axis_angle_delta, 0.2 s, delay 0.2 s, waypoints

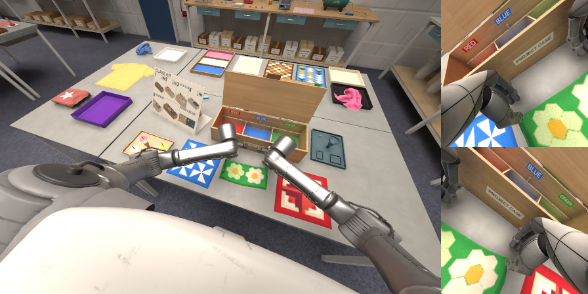R 573 -76 40, -28 -2 -96, 96 5 -29, 26, tips 15 29 134, 25 72 135, 6 72 135, -12 72 131. L 562 125 41, -29 -1 -96, -96 -5 29, 26, tips 15 -29 134, 25 -71 136, 6 -72 135, -11 -72 132. Base. Head 20 54. Camera 124 25 743, 54 20 -82, 34 -94 0

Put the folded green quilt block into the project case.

right position: -0.1 0.1 2.4; rotation: 0.09 -1.00 0.00 5.3; gripper: 2.7; thumb: 0.0 0.0 0.0; index: 0.0 0.0 0.1; middle: 0.0 0.0 0.0; ring: 0.0 0.0 0.1
left position: 0.0 0.0 2.4; rotation: 0.03 -1.00 0.00 5.3; gripper: 2.7; thumb: 0.0 0.0 0.0; index: 0.0 0.1 0.0; middle: 0.0 -0.1 0.0; ring: 0.0 0.1 0.0
base: -0.1 0.0 0.0
head: -0.1 -0.2
